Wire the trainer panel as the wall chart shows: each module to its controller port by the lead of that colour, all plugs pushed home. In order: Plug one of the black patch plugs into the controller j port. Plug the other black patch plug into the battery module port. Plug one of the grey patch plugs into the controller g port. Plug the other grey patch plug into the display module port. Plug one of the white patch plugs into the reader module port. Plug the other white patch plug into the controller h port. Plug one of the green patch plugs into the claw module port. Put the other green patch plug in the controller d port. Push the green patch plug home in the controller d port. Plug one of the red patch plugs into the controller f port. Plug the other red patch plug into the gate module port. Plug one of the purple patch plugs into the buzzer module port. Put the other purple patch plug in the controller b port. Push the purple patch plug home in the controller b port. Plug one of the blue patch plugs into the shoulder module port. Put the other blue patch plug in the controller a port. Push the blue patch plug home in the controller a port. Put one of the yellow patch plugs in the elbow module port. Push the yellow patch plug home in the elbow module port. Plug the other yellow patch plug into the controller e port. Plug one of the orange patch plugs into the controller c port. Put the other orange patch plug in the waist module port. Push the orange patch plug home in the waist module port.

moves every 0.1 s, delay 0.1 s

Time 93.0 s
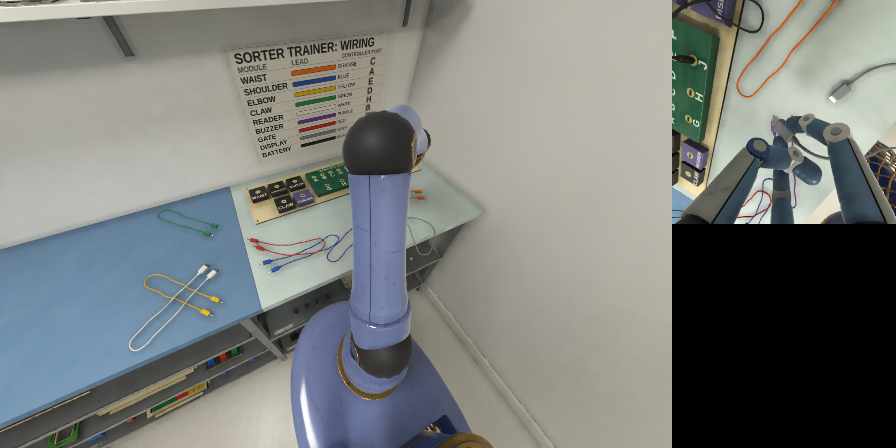C550 R545636398494596526526527407022t500528602i513503644m486503645e513542317

R490497508493519499500
R489497509493518499500e476515516
R489498509493518500500
R489498508493518500500
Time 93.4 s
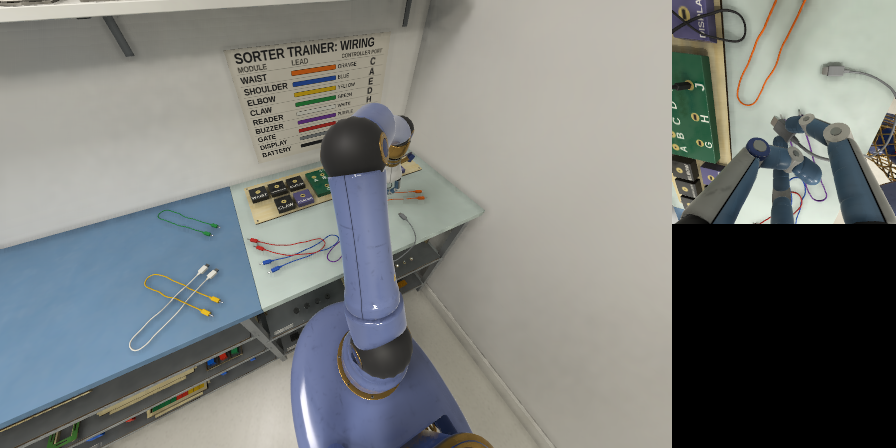C550 R540635401501599517501517401022t500528603i513503644m486503645e505547322

R489498507493518500500
R489497508493518501500
R489497508494518502500
R490497507494518502500
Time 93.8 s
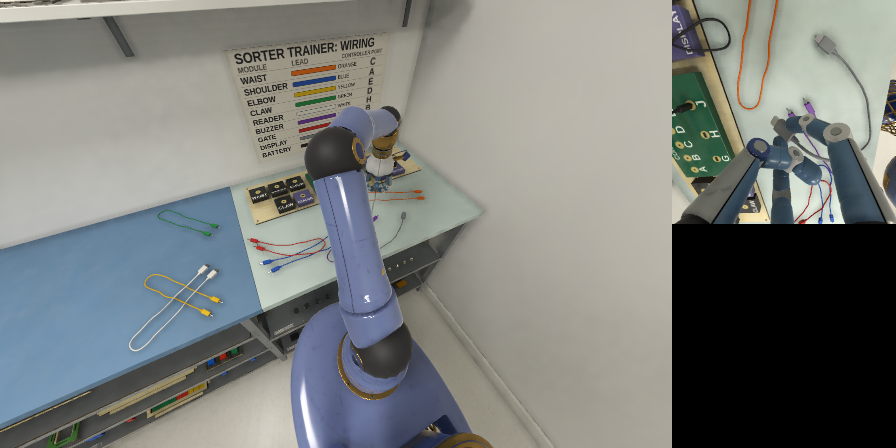C550 R535634404504600506475507404022t500528602i513503644m486503645e500554329

R490497506494518502500
R490498507493518503500
R490498508494518504500
R491499507494518504500
